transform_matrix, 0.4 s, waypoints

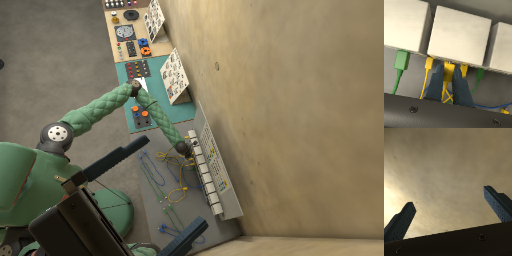R 633 -122 2211, 77 64 0, 59 -72 -36, 110. L 782 361 992, 39 12 -91, 29 -96 0, 15. Base. Camera 636 -172 2463, 9 45 -89, 100 -1 10
right matrix: 0.230 0.594 0.770 0.633 -0.279 -0.718 0.637 -0.122 0.932 -0.362 0.001 2.211; gripper: 0.110
left matrix: 0.875 0.292 0.387 0.782 0.267 -0.956 0.119 0.361 0.405 -0.001 -0.914 0.992; gripper: 0.015
base: 0.000 0.000 0.000

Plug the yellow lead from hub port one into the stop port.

right matrix: 0.234 0.592 0.772 0.635 -0.276 -0.720 0.636 -0.121 0.932 -0.362 -0.005 2.211
left matrix: 0.879 0.292 0.378 0.789 0.269 -0.956 0.114 0.363 0.394 0.002 -0.919 0.991; gripper: 0.000
